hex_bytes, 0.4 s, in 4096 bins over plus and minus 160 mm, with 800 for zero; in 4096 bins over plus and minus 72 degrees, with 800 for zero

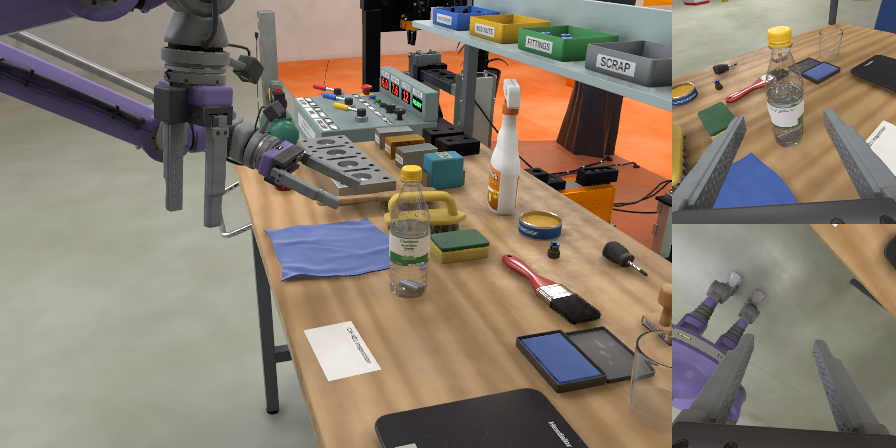R -166 268 644, -11 99 -12, 74 0 -67, 60. L 3 373 951, 87 34 -37, -39 -1 -92, 80. Camera 1415, -1 41 91, 100 2 0

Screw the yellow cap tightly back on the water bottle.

done
